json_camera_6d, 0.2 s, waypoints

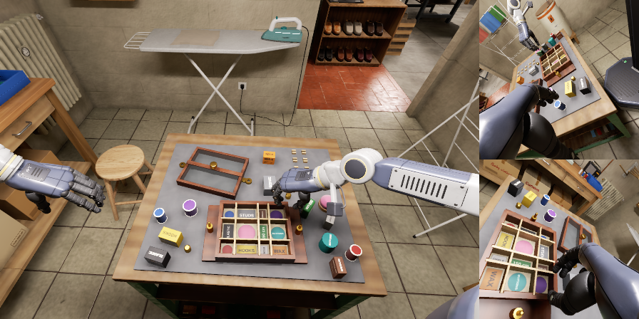R 136 123 654, -3 66 75, -92 -32 24, 29, tips 15 25 124, 24 69 125, 6 69 125, -10 41 66, -21 39 59. L -397 116 550, 0 67 74, -100 4 -4, 96, tips 15 12 123, 21 -106 124, 4 -106 125, -13 -107 122, -28 -104 102. Base. Camera 696, 0 -67 -74
{"right": {"position": [0.136, 0.123, 0.654], "rotation": [-0.396, 0.686, -0.610, -0.918, -0.315, 0.242], "gripper": 0.029, "thumb": [0.015, 0.025, 0.124], "index": [0.024, 0.069, 0.125], "middle": [0.006, 0.069, 0.125], "ring": [-0.010, 0.041, 0.066], "little": [-0.021, 0.039, 0.059]}, "left": {"position": [-0.397, 0.116, 0.550], "rotation": [0.060, 0.741, -0.669, -0.998, 0.045, -0.040], "gripper": 0.096, "thumb": [0.015, 0.012, 0.123], "index": [0.021, -0.106, 0.124], "middle": [0.004, -0.106, 0.125], "ring": [-0.013, -0.107, 0.122], "little": [-0.028, -0.104, 0.102]}, "base": [0.000, 0.000, 0.000]}

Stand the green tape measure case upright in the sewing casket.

{"right": {"position": [0.186, 0.108, 0.667], "rotation": [-0.564, 0.612, -0.554, -0.826, -0.424, 0.373], "gripper": 0.034, "thumb": [0.015, 0.022, 0.124], "index": [0.024, 0.072, 0.126], "middle": [0.006, 0.071, 0.125], "ring": [-0.010, 0.040, 0.066], "little": [-0.021, 0.039, 0.058]}, "left": {"position": [-0.397, 0.115, 0.551], "rotation": [0.068, 0.741, -0.668, -0.998, 0.051, -0.046], "gripper": 0.096, "thumb": [0.015, 0.012, 0.123], "index": [0.021, -0.106, 0.124], "middle": [0.004, -0.106, 0.125], "ring": [-0.013, -0.107, 0.122], "little": [-0.028, -0.104, 0.102]}, "base": [0.000, 0.000, 0.000]}
